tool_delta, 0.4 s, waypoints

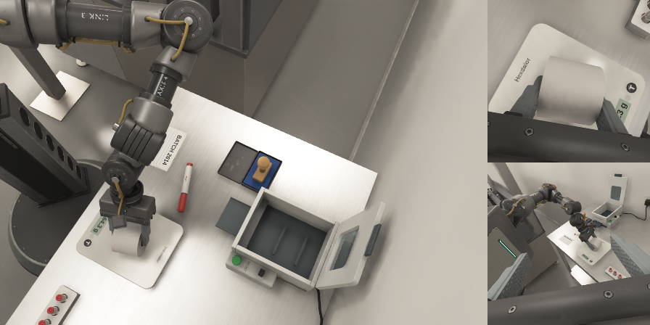R -679 403 76, 81 35 47, 49 4 -87, 110. L -252 887 207, -10 86 -49, -98 0 20, 62. Camera 947, 1 91 41, 100 -2 0

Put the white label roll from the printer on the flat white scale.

R500500500 L500500500500500500528
